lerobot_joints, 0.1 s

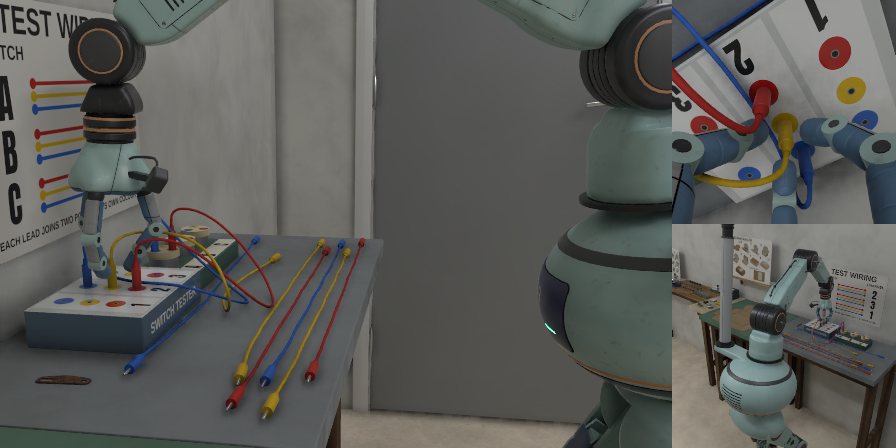R joints -10 48 72 -2 50 -18, 608 110 78, 6 0 -100, 87 49 5, 27, tips 0 -21 147, 19 11 147, -18 11 147. Torso joints 278. Base. Camera 224 885 308, 13 -97 -22, -99 -14 0
{"j1.pos": -10.1, "j2.pos": 47.6, "j3.pos": 71.6, "j4.pos": -2.4, "j5.pos": 50.1, "j6.pos": -17.9, "grip.pos": 19, "thumb_x.pos": 0.0, "thumb_y.pos": -21.0, "thumb_z.pos": 146.6, "index_x.pos": 18.5, "index_y.pos": 10.6, "index_z.pos": 146.9, "middle_x.pos": -18.5, "middle_y.pos": 11.1, "middle_z.pos": 146.9, "t1.pos": 277.8, "forward.pos": 0.0, "left.pos": 0.0, "turn_left.pos": 0.0}

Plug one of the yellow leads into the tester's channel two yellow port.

{"j1.pos": -10.1, "j2.pos": 47.6, "j3.pos": 71.6, "j4.pos": -2.4, "j5.pos": 50.2, "j6.pos": -17.9, "grip.pos": 20, "thumb_x.pos": 0.0, "thumb_y.pos": -20.1, "thumb_z.pos": 146.4, "index_x.pos": 17.5, "index_y.pos": 9.6, "index_z.pos": 146.9, "middle_x.pos": -20.9, "middle_y.pos": 13.1, "middle_z.pos": 147.6, "t1.pos": 277.8, "forward.pos": 0.1, "left.pos": 0.0, "turn_left.pos": 0.0}
